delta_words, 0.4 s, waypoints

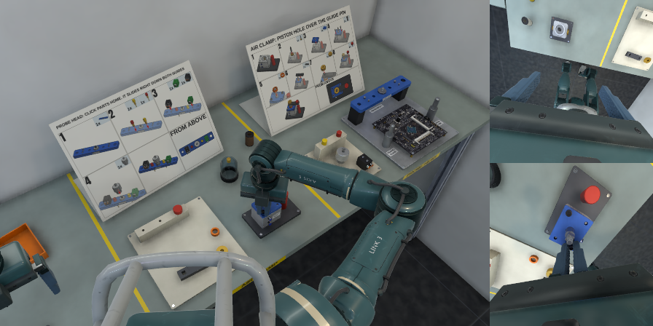R 48 928 641, 0 100 0, 98 0 -20, 8. L -359 659 271, 0 100 0, 82 0 57, 110. Base. Camera 1860, 0 76 65, 100 0 0

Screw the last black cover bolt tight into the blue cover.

R right 0 cw 51 close 8 L right 0 B499500500
